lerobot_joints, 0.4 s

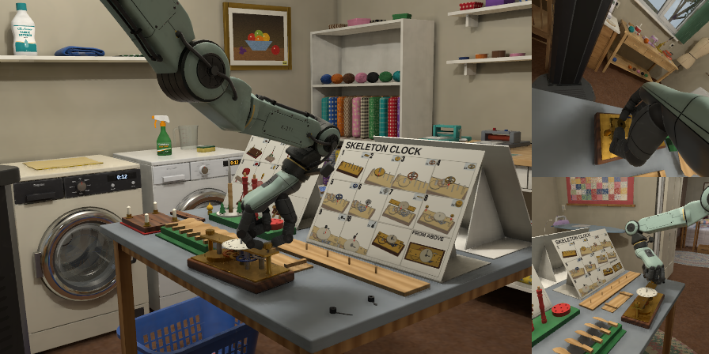R joints 18 33 40 19 -105 -147, 508 -92 79, 0 0 -100, -63 77 0, 7, tips 22 37 128, 24 73 130, 8 53 76, -13 51 68. Torso joints 841. Base. Camera -456 -642 415, 86 49 -16, 49 -87 -3
{"j1.pos": 17.9, "j2.pos": 32.7, "j3.pos": 39.9, "j4.pos": 19.3, "j5.pos": -104.8, "j6.pos": -147.3, "grip.pos": 6, "thumb_x.pos": 22.4, "thumb_y.pos": 37.3, "thumb_z.pos": 127.9, "index_x.pos": 24.1, "index_y.pos": 72.6, "index_z.pos": 130.4, "middle_x.pos": 7.8, "middle_y.pos": 53.5, "middle_z.pos": 76.4, "ring_x.pos": -13.3, "ring_y.pos": 50.8, "ring_z.pos": 67.9, "t1.pos": 841.2, "forward.pos": 0.0, "left.pos": 0.0, "turn_left.pos": 0.0}

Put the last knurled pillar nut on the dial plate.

{"j1.pos": 17.9, "j2.pos": 33.3, "j3.pos": 37.8, "j4.pos": 19.1, "j5.pos": -103.3, "j6.pos": -147.8, "grip.pos": 0, "thumb_x.pos": 23.2, "thumb_y.pos": 42.6, "thumb_z.pos": 125.8, "index_x.pos": 25.1, "index_y.pos": 67.2, "index_z.pos": 127.9, "middle_x.pos": 7.8, "middle_y.pos": 53.5, "middle_z.pos": 76.3, "ring_x.pos": -13.3, "ring_y.pos": 50.8, "ring_z.pos": 67.8, "t1.pos": 841.1, "forward.pos": 0.1, "left.pos": 0.0, "turn_left.pos": 0.0}
